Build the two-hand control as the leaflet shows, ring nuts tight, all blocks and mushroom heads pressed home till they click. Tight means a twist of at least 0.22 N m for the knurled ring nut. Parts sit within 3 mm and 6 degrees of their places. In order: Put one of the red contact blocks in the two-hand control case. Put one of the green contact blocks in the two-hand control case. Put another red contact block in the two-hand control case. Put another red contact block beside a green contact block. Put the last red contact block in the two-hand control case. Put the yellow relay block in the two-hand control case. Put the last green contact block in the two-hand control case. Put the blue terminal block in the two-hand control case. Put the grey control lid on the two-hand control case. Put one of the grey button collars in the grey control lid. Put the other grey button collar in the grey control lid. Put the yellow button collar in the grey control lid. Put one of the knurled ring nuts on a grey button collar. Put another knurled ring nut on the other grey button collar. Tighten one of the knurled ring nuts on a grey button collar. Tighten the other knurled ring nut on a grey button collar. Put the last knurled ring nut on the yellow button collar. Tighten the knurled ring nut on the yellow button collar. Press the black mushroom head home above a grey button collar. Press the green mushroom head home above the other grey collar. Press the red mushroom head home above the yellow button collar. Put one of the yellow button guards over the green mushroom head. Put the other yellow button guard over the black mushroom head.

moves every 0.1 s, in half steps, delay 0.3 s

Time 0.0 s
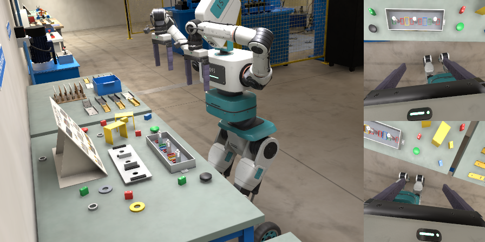C522 R469618731500600500448500586128e473570804 L509627659500600500448500586128e573573622

hold
R500494500 L500494500
R500480500e500482500 L500480500e500482500
R500464500e500464500 L500464500e500464500
R500456500e500456500 L500456500e500456500
R500456500e500458500 L500456500e500458500
R500462500e500460500 L500462500e500460500
R500476500e498468502 L500476500e500468498
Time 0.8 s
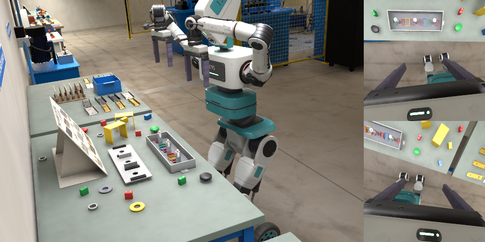C522 R469612731500600500448500586128e473566803 L509621659500600500448500586128e573569622

hold
R500500500
L500500500
hold
hold
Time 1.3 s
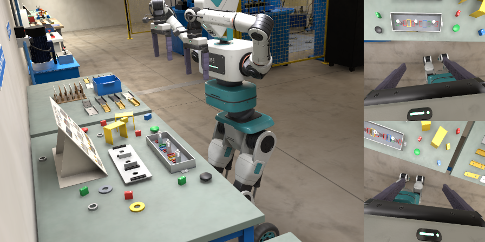C522 R469606731500600500448500586128e473557804 L509614659500600500448500586128e573560622

B502500503
B511500513
B524501528
R495502495 B537501543
L497502494 B548502555
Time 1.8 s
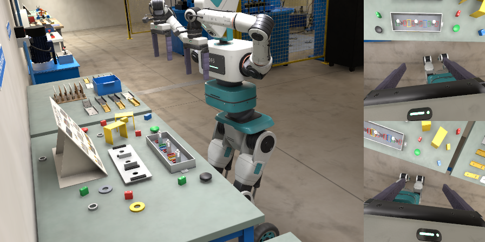C522 R469605730500600500448500585128e472557803 L509614658500600500448500585128e573561622

B554503563
B556504567
R502500498 B555503565
L502500500 B550503559
B542502549
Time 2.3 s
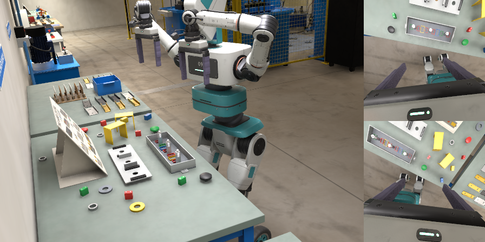C522 R452606697500600500432500574128e445557774 L506614635500600500432500573128e576561613

B530501536
B516501520
hold
R503498508 L501498504
R501498504
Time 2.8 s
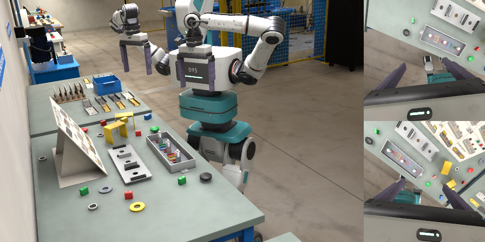C522 R443606663500600500420500559128e419557733 L507614612500600501419500559128e580561603

hold
hold
hold
hold
hold
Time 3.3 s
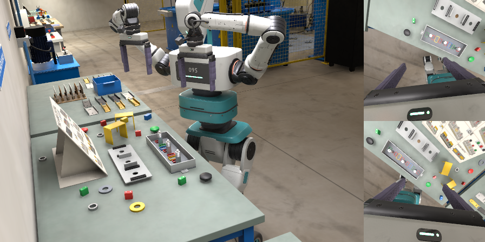C522 R443605663500600500419500559128e418557732 L508614612500600500419500559128e581561602

R472520517500488500460 L491524479500486500460
R443538536500474500460 L481546460500470500460
R426550546500468500460 L476556453500466500460
R423554551500466500460e460564555 L476556451500464500500
R423552551500466500460e467566558 L478558449498464500500
R421552551500466502470e470570553 L478558451498464500460
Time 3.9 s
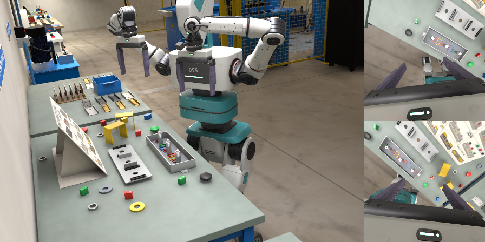C522 R437610667500600500414500551120e414562736 L506619608500600500413500550128e580562601

R421554551502464502500e476572551 L476558451498464502460
R421554551502464502500e484570549 L476556449498464502500
R423554551500466502500e490570550 L478556451500464500500
R423554553500466502500e496570549 L478556451500464500500
R428558558502464502500e502572548 L478558451498464500500
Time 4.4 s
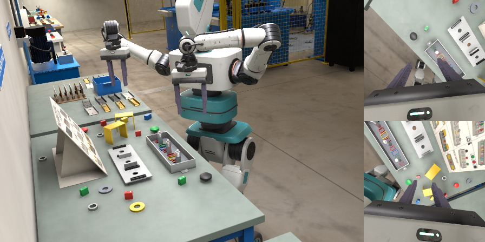C522 R417623679500600499403501523050e404582751 L500634596501600500402501520088e574566596

R435560563502464502500e508574549 L478558449498466502500
R446562567500464502500 L476556451498466502500e474538478
R455564574500466502500 L476556451498464500500
R460564575500466502500 L478558451500464500500
R462566577502464502500e538568549 L478558453498464502500e472544480
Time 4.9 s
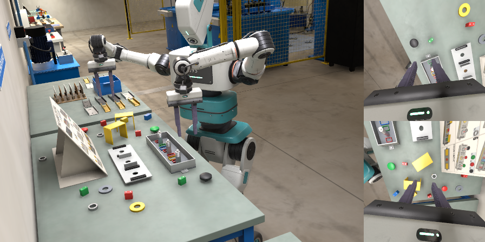C522 R395641696501600500401501486050e403602765 L493652580500600501402500482050e566572592

R464566579502464502500e544550550 L479562455498464502500e475546482
R466564578502464502500e551536553 L481564458498466500500
R466568576500464502500e550516547 L487560470498474500500
R467572570500466502500e550502545 L491552483498482500500e488536490
R478568550500474502500e538490534 L497538492500490502500e498530490
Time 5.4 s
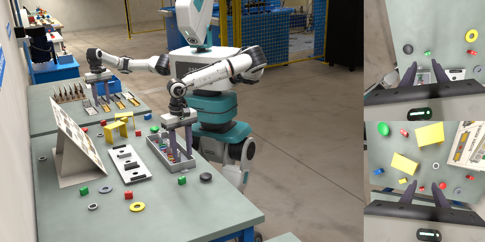C522 R385657715501600500410500456050e413623780 L487666568500600500412500453050e557584587

R486560529500482502500e524488520 L500522498e505520493
R494540513 L500510500e506508497
R499524504 Le500504498
hold
hold
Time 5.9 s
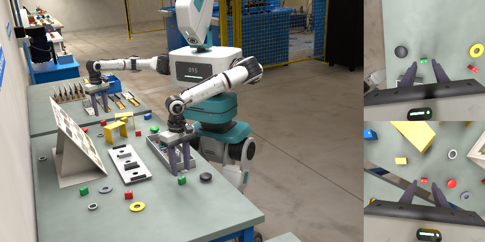C522 R377678733500600500427500431050e424623790 L485680562500600501422500437050e554592584

R500500498
hold
hold
R502520500
R502538498
R502544498
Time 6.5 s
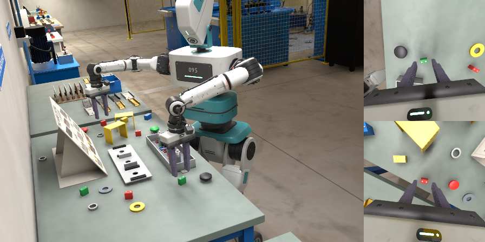C522 R377681734500600500428500431050e425623791 L485681563500600500422500437050e554593584

R502540498500498500500
R502524500
R502506500500500500500
R500500500
R500500500500500500466
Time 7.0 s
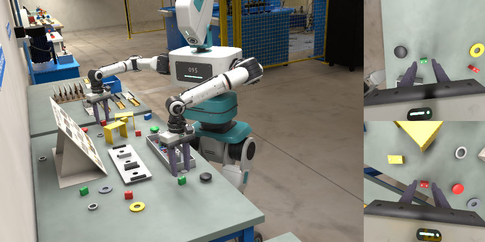C522 R377690733500600500428500430050e425623791 L485681563500600500422500437050e554593584

hold
hold
hold
hold
hold
hold
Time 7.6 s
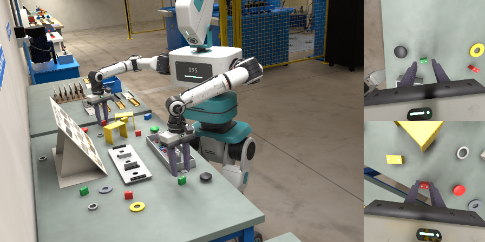C522 R377691733500600500428500430027e425622791 L485681563500600500422500437050e554593584

hold
R500464500e497506496
R502426498e495508495
R511408490500504500500
R523406480500508500500
R546426460502510498500e477478485
R569456438502510498500
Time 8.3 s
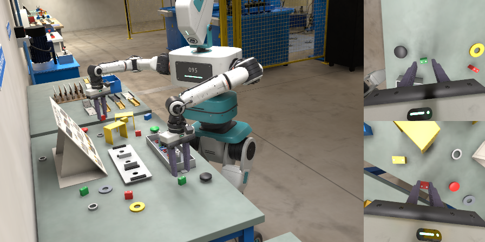C522 R378680733499600500428499431027e425624791 L485681563500600500422500437050e554593584

R580482428502510498500
R583494426500510498500
R585500425498510498500
R585502425498510498500
R585502423500510498500
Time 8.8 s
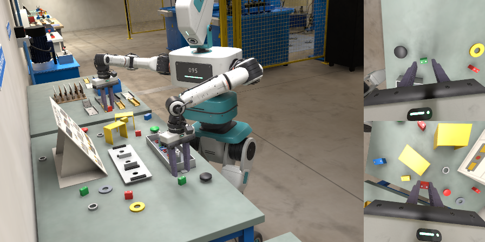C522 R394666718499600501422500438027e419619787 L485681563500600500422500437050e554593584

R585502423499510496500
R585502423499510496500
R585500425498510498500e450464403
R585500425498510498500e454460392
R583500426498510498500e462460380
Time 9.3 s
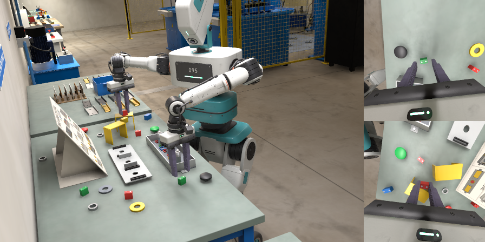C522 R417666698499600501416500446027e407613773 L485681562500600500422500437050e554593584

R585502425500510498500e469460373
R585502423500510498500e484462363
R585506423499510496500e500466362
R583516426497510496500
R569546438498512498500
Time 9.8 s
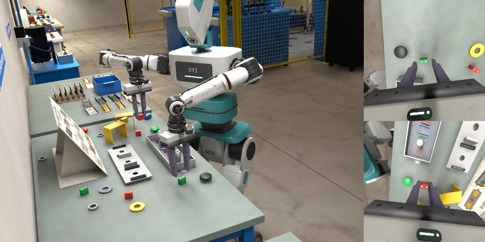C522 R440666678499600501411499454027e395602741 L485681563500600500422500437050e554593584

R552572455498510498500 L500500500
R528578475
R511572490498502498500
R504550497
R500528500
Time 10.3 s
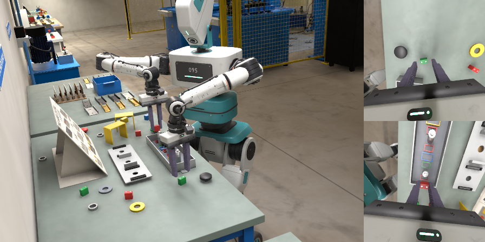C522 R457677662499600501408500462027e398600707 L485681562500600500422500437050e554593584

R500512500
hold
hold
hold
hold
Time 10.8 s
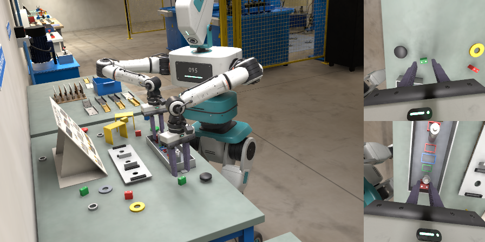C522 R458687661500600500407500463027e398607704 L485681562500600500422500437050e554593584

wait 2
R500502498 L500520502500498500500
R498504498 L500540502500496500500
R498508500 L500546502
R500510500 L500540502
R498510500 L498524502
R496510501
R500512500 L500500500
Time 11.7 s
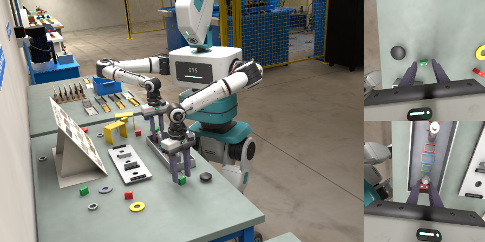C522 R458688661500600500407500462027e398607704 L485688563500600501423500436050e553596583

R504518499
R502522500
R500520500
R500508500
R500496500 L498500498500500500466
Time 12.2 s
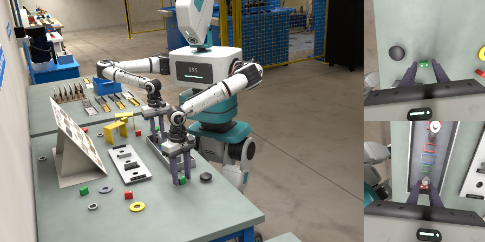C522 R458689661499600500407499463027e398608704 L485691563500600500423500436050e553598583

R500492500e500488502
L500498502
hold
hold
hold
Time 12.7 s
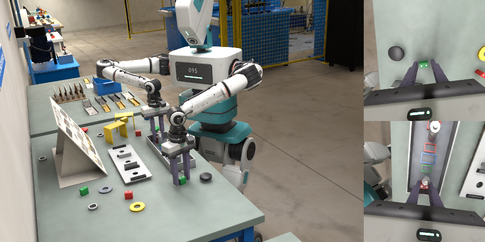C522 R458689661500600500407500463027e398608704 L485691563500600500423500436045e553598583

hold
hold
R500492500500500500512
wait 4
R500502502
R500484502 L499486506500502500500
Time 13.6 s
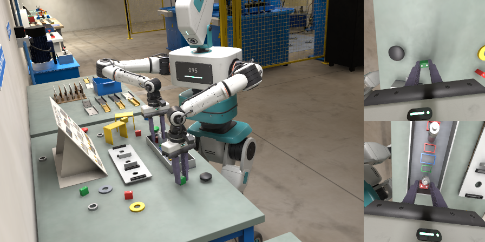C522 R458688661500600500407499463039e398607704 L485691563500600500423500436027e553598583

R500452502 L499462520500506500500
R489428506500502500500 L501448542500512500500e511458508
R472416513498502498500 L501452569500520498500e512456510
R447428523498502498511 L500462585500524498500
R425456534496504499500 L499470591500524500500
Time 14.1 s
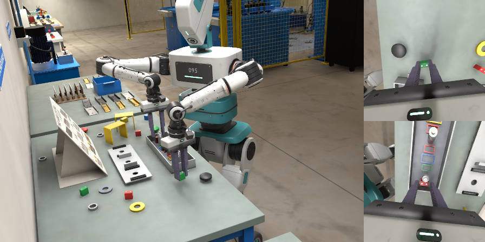C522 R458683661500600500407500462039e398604705 L485687565499600500422500437027e554596583

R409480541496504499500 L500486589502524500500
R404494544496504499500 L499508583502524500500
R403500542496504499500 L498526561502516500500
R403502542496504499500 L498538527502508498500e482508501
R401500542496504501500 L501538506
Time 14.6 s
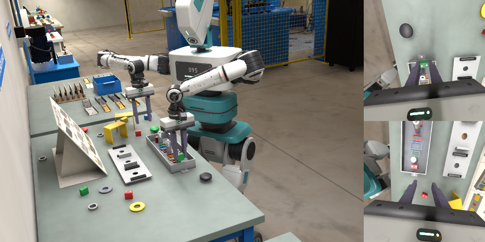C522 R439667669502600495406500465050e394601730 L485678590500600499409499458027e556587586

R401500542496504501500 L502528500
R403500542496504501500 L500514500
R403502542496504501500 L500506500
R403500542496504499500
R403500542496506499500
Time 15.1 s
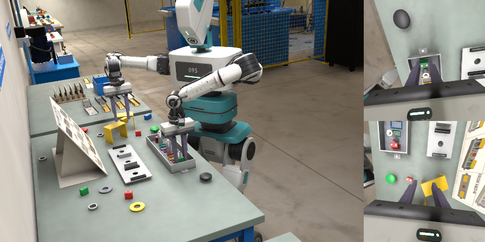C522 R415667680504599491405500469050e400610760 L485686596501600500407501463027e553589586

R403500540496506501500
R400500534494504501500
R398500523494504501500
R396500509496504501500
R395500491496504501500
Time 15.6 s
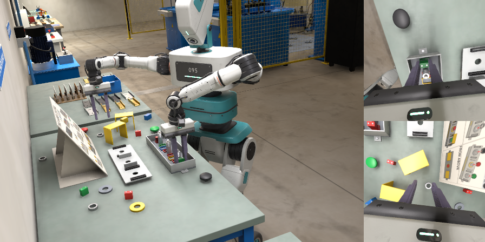C522 R385667692505599485404501473050e406613772 L485687596500600500407500463027e552589586

R397500474494504501500e470484442
R399500466494504501500e468478430
R399498462494504503500
R403506461496504503500
R413520461496504503500
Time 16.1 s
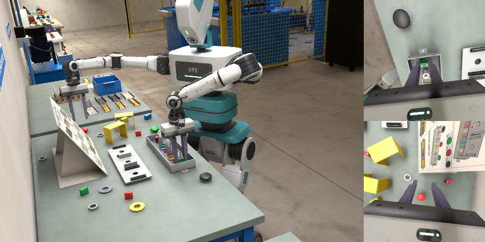C522 R356667692507598480403502476050e402611764 L484687595500600500407500463027e552589586

R426532465496504503500
R449546476496504503500
R475552486
R491540493
R497522496
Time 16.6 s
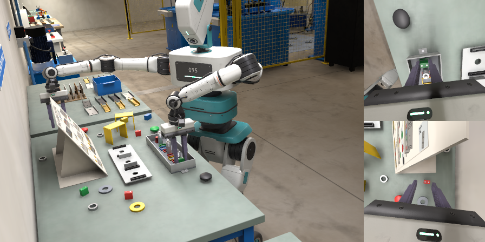C522 R333673683506597476402501479050e394609739 L484687595500600500407500463027e552589586

hold
hold
hold
hold
hold
R500520500 L500502498
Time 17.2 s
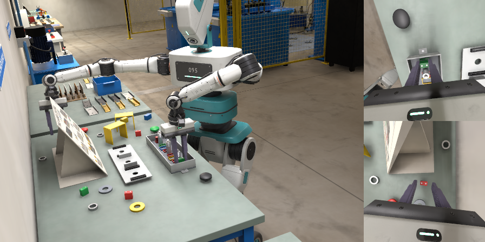C522 R331680682505597475402500480050e394613735 L484687596500600500407500463027e552589586

R502538500 L500506498500498500500
R502546500500498500500 L498510498
R502540500 L498512500
R502524500 L498510500
R500508500 L498514500
L500520500
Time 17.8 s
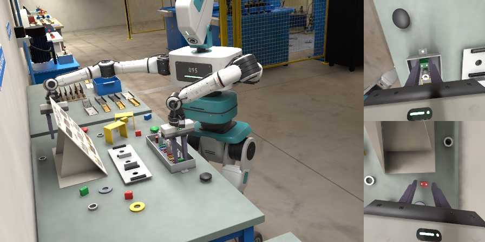C522 R332687682505597475402500480050e394615735 L484688595501600500407500462027e552590586

L504528499
L502530500
L500520498500500500500
L500508498
R498502498500500498466 L500496500
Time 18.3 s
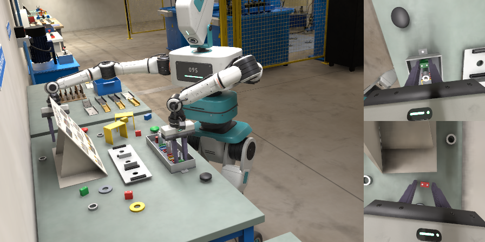C522 R332690682505597475402500479050e394616735 L484689595500600500407500462027e552591585

L500492500
R502498500500500500500
R502498500
hold
hold
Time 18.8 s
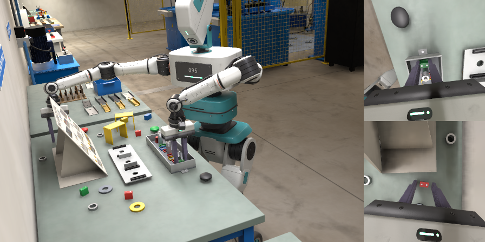C522 R331690682506597475402500479050e394617734 L484689595500600500407500462027e552591585

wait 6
L500492500500500500512
hold
hold
hold
hold
hold
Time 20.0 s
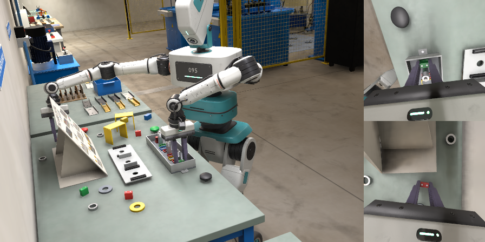C522 R332690682505597475402500479027e394617735 L484689595500600500407500462027e552591585

R500482500 L502488498
R500448500e500474510 L503458495
R504416501e502460510 L511438480500498500511
R511400504 L523436452500492500500
R530406511500498500500 L533446430500488500500e545482501
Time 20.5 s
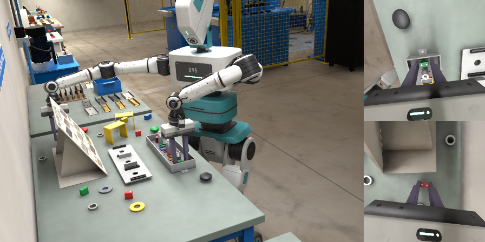C522 R332687682505597475402500479027e394616735 L484686595500600500407500462039e553590585

R558424521500496500500 L536454419500488500500
R582452529500496498500 L539460417500488498500
R597478533499496496500 L539462415500486498500
R603496536499496496500 L535464417500488500500
R605500536500496498500 L531468428498490500500
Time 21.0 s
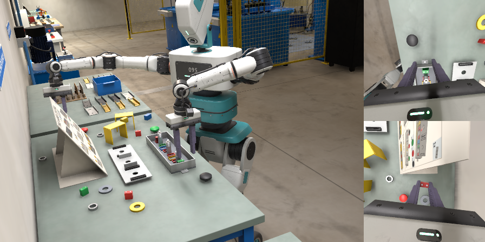C522 R341664685504597475402499478027e396607746 L492670578500600500411500454050e564584586

R607500535500496498500 L523478452498492498500e509494503
R606500531499496496500 L511490478e499492504
R606502519501496496500
R608502501501496496500
R606500477499496496500
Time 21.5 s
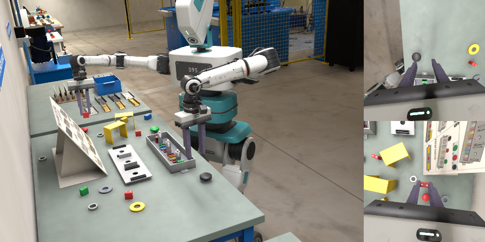C522 R369662695505597475403498475027e406613771 L500662560500600500416500446050e570585585

R600502455499496496500
R594502440500496498500
R588500433500496498500
R588500431500496498500
R588500429500496498500
